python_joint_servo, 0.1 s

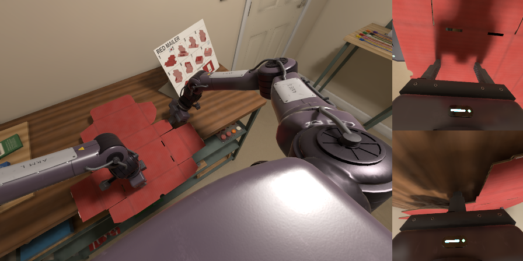R joints 71 45 -100 68 -39 27 30, 580 -192 884, 13 61 -78, -99 7 -11, 0. L joints 81 18 -113 100 -64 -25 81, 426 38 874, 22 1 -98, 98 2 22, 82. Torso joints 821. Base. Head -34 56. Camera 115 -41 1520, 46 -31 -83, -56 -83 0
right.servo_j([1.242, 0.787, -1.744, 1.184, -0.684, 0.476, 0.529])
right.gripper.move(0.000)
left.servo_j([1.422, 0.315, -1.974, 1.743, -1.115, -0.433, 1.418])
left.gripper.move(0.082)
torso.move(0.821)
base.move(0.000, 0.000, 0.000)
head.move(-0.592, 0.973)

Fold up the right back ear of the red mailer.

right.servo_j([1.253, 0.788, -1.741, 1.196, -0.697, 0.470, 0.537])
left.servo_j([1.436, 0.307, -1.969, 1.686, -1.118, -0.306, 1.378])
torso.move(0.819)
